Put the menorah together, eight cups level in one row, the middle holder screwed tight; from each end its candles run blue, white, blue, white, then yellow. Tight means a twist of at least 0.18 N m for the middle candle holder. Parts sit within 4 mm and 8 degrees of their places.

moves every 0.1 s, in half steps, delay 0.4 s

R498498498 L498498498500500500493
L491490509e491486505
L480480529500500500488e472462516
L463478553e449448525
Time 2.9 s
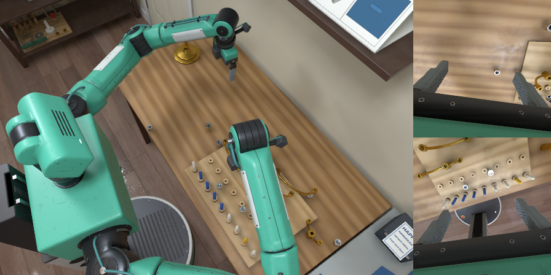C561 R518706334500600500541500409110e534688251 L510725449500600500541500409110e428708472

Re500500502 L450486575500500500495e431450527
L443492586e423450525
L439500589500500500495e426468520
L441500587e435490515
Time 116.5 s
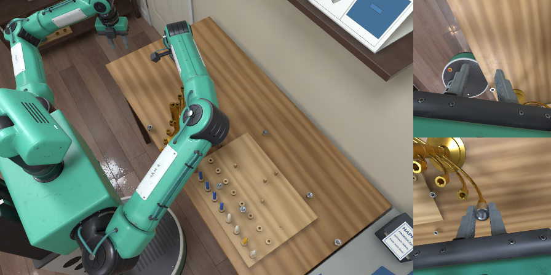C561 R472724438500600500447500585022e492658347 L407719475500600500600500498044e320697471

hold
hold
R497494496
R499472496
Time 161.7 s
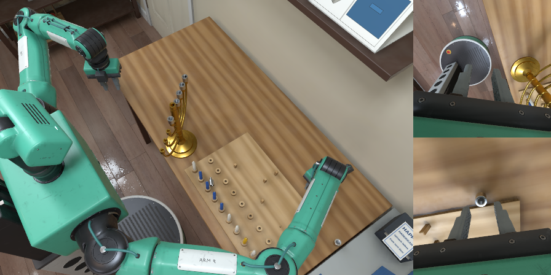C561 R588772339500600500553500415039e532700266 L406719425500600500600500503034e332689475

hold
hold
R498516498
R500532498
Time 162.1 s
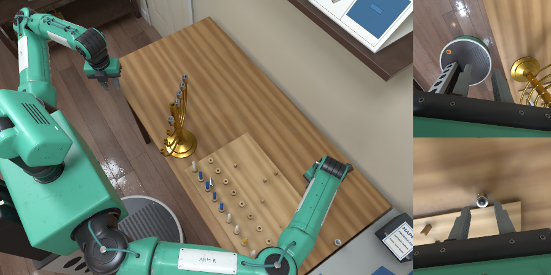C561 R588772340500600500553500415039e532700267 L406720425500600500600500503034e332689475

R500538498
R500534500
R498526498
R498516498
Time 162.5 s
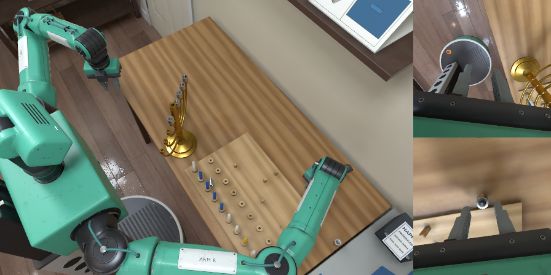C561 R588777340500600500553500415039e532702267 L406720425500600500600500503034e332689475

hold
hold
R498498498502500500473
hold
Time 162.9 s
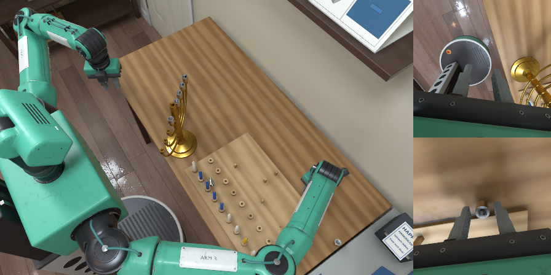C561 R588783340500600500553500415039e532705268 L406720425500600500600500503034e332689475

R500498498500500500500
hold
hold
hold
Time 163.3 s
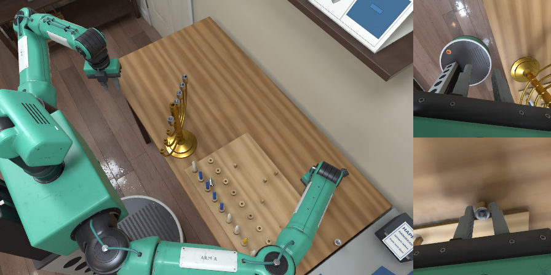C561 R588783340500600500553500415022e532705268 L406720425500600500600500503034e332689475

R494476499
R486454500500498500500
R458442500500496500500
R426442502500496500500
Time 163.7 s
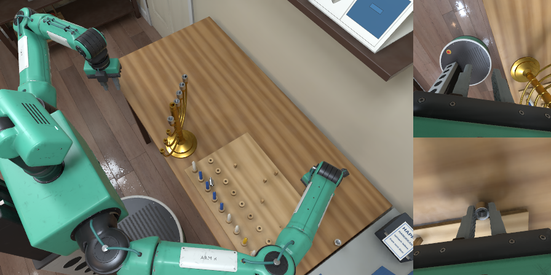C561 R588783340500600500553500415021e532705268 L406720425500600500600500503034e332689475

R409444502500496500500e492468459
R403446501500494502500e493470465
R400448503500494502500e492474467
R398448508500494502500 Le500496500
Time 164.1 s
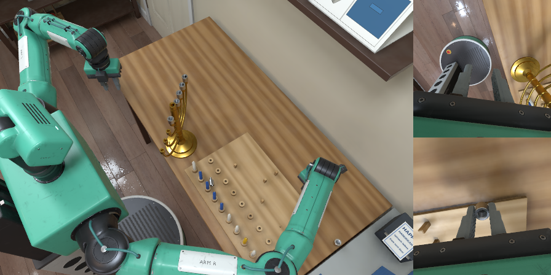C561 R579772340501600500555500416021e531700261 L406720425500600500600500503034e332689475

R398450510
R397452512500496502500
R397456512498494502500
R397452516500494500500
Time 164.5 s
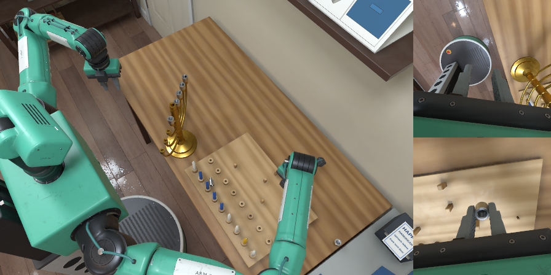C561 R558761341501600501558500419021e529693253 L406720425500600500600500503034e332689475

R396452520500494500500
R394450524500494502500
R399450528498494502500
R403450531e506468548
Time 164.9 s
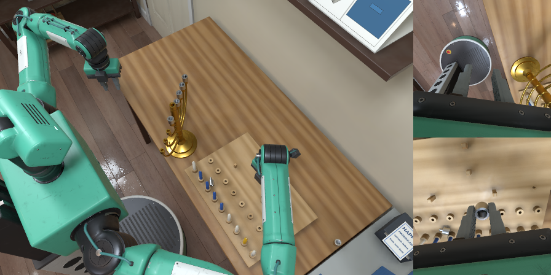C561 R536751344501600500561500421021e529689251 L406720425500600500600500503034e332689475

R406450535500496502500e504464558
R407450541500494502500e504464562
R409450546500494500500e502464576
R410452550500494500500e499464583
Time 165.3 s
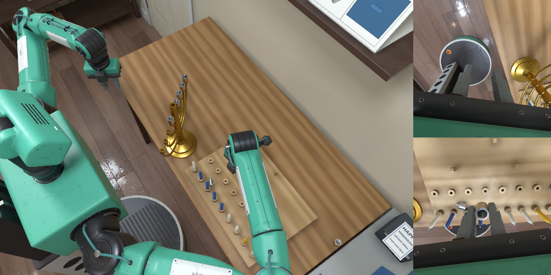C561 R514740350501600500564499423021e530683259 L406720425500600500600500503034e332689475

R410452550500494502500e493464586
R410452548500496502500e487460584
R410454548502496500500e481460587
R412456548502494500500e475460588
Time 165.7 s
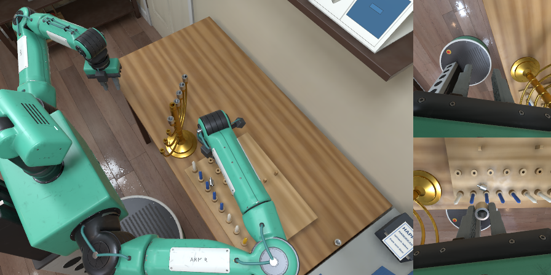C561 R494729361501600500567499426021e530675275 L406720425500600500600500503034e332689475

R412458550500494502500e470462589
R416464550500494502500
R433482541502494500500
R454498530502496500500
